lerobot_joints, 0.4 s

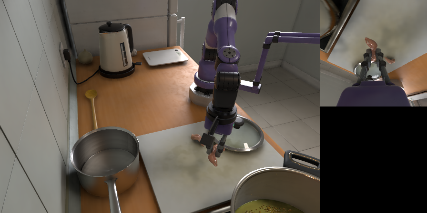R joints -20 34 82 0 64 18, 362 132 90, 0 0 -100, 3 -100 0, 10. Camera 800 206 543, -71 -38 -59, -47 88 -1
{"j1.pos": -19.9, "j2.pos": 34.0, "j3.pos": 81.8, "j4.pos": -0.1, "j5.pos": 64.0, "j6.pos": 18.2, "grip.pos": 12}

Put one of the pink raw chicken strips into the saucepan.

{"j1.pos": -14.6, "j2.pos": 31.0, "j3.pos": 80.3, "j4.pos": 0.3, "j5.pos": 66.4, "j6.pos": 11.9, "grip.pos": 11}
